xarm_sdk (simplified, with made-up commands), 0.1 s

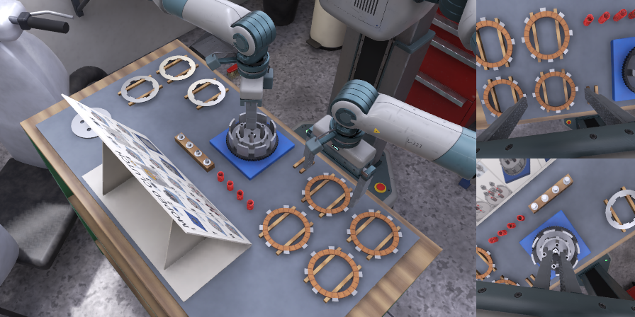R 490 25 113, -1 0 -100, -71 -71 0, 15. L 458 261 74, 0 0 -100, 0 -100 0, 128. Camera 976 531 909, -39 -45 -81, -75 66 -1
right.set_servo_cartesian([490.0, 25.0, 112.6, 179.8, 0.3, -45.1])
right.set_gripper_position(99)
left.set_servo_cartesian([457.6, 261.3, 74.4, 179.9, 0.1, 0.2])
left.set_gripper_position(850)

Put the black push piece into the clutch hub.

right.set_servo_cartesian([489.3, 26.2, 109.7, 179.9, 0.3, -45.1])
right.set_gripper_position(0)
left.set_servo_cartesian([457.6, 261.2, 74.4, 180.0, 0.1, 0.2])
